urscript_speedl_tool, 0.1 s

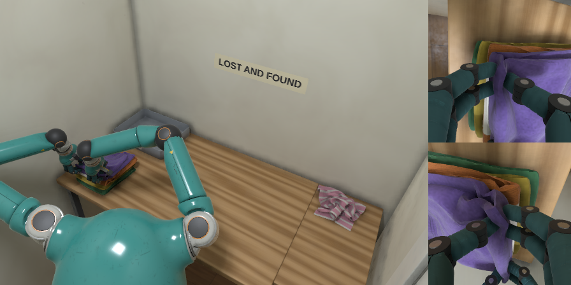R -437 990 991, -8 91 40, -42 34 -84, 1, tips 0 -8 142, 12 10 145, -12 10 144. L -537 988 1035, 4 93 36, 42 -34 84, 3, tips 0 10 144, 12 -10 145, -12 -10 145. Base. Camera 1885, 2 63 78, 100 -4 0

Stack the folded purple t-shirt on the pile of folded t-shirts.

speedl(in_tool([0.000, 0.000, 0.000, 0.00, 0.00, 0.00]), a=5) # right
rq_move(255) # right
set_thumb([0.000, 0.000, 0.000]) # right
set_index([0.000, 0.000, 0.000]) # right
set_middle([0.000, 0.000, 0.000]) # right
speedl(in_tool([0.000, 0.000, 0.000, 0.00, 0.00, 0.00]), a=5) # left
rq_move(255) # left
set_thumb([0.000, 0.000, 0.000]) # left
set_index([0.000, 0.000, 0.000]) # left
set_middle([0.000, 0.000, 0.000]) # left
set_base([0.000, 0.000, 0.00])
